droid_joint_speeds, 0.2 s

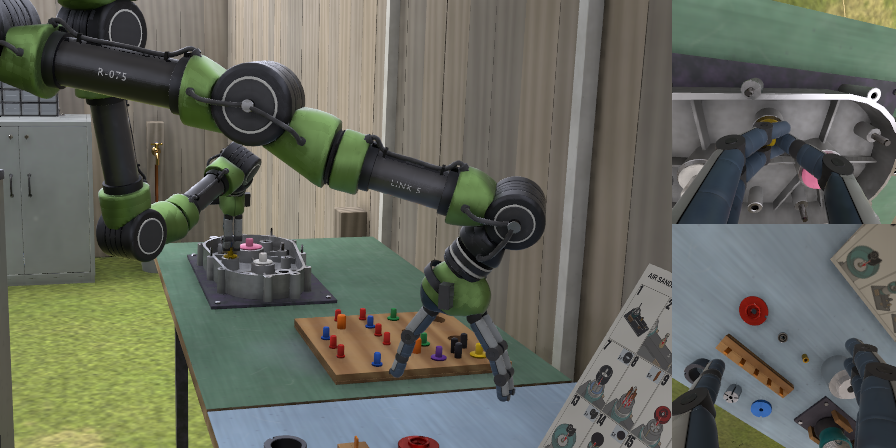R joints 3 72 3 11 -114 18, 706 -236 134, 0 -1 -100, 94 -34 0, 126, tips 0 -75 146, 12 74 147, -12 74 147. L joints 64 5 108 -35 -78 -136, 214 675 73, -7 13 -99, -37 92 15, 0, tips 0 -1 142, 12 -2 144, -12 -3 145. Torso joints 655. Base. Camera 668 -1392 567, -10 97 -20, 99 11 3

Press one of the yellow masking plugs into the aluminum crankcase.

[0.00, 0.00, 0.01, 0.00, 0.00, 0.00, 0.00, 0.000, 0.000, 0.000, 0.000, 0.000, 0.000, 0.000, 0.000, 0.000, 0.00, 0.01, 0.01, 0.00, -0.01, -0.01, 1.00, 0.000, -0.046, -0.034, 0.000, 0.041, -0.021, 0.000, 0.041, -0.023, 0.000, 0.000, 0.000, 0.00]
